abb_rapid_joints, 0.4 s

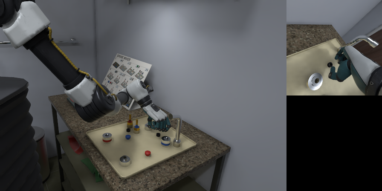R joints 6 34 70 -3 -93 111, 305 -604 30, -3 -5 -100, -49 -87 6, 16, tips 17 25 107, 17 69 108, 6 44 74, -10 40 66, -21 39 59. Torso joints 460. Base. Camera -504 -504 512, 93 -2 -36, -1 -100 5
MoveAbsJ [5.7,34.5,70.0,-3.4,-93.1,110.8], vmax, fine, tool0;
g_MoveTo 16.2;
Set_thumb [17.1,25.2,106.6];
Set_index [16.9,69.3,107.7];
Set_middle [6.4,43.6,74.3];
Set_ring [-9.7,39.9,65.7];
Set_little [-20.9,39.4,59.2];
Set_torso [460.2];
Set_base [0.0,0.0,0.0];

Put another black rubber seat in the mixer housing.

MoveAbsJ [7.4,32.2,63.8,-5.9,-88.2,111.2], vmax, fine, tool0;
g_MoveTo 16.8;
Set_thumb [16.7,25.0,106.6];
Set_index [16.8,69.3,107.6];
Set_middle [6.4,43.7,73.6];
Set_ring [-9.8,40.1,65.3];
Set_little [-20.7,39.4,59.2];
